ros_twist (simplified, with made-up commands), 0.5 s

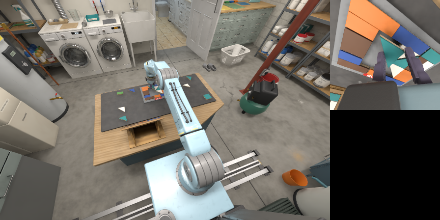R 771 22 57, 5 5 -100, 70 -72 0, 34. Base. Camera 10 161 744, 57 -19 -80, -32 -95 0

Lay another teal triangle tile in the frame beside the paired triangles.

twist: {linear: {x: 0.001, y: 0.005, z: -0.027}, angular: {x: 0.00, y: 0.00, z: 0.03}}
gripper: {position: 0.028}
cmd_vel: {linear: {x: 0.000, y: 0.000}, angular: {z: 0.000}}
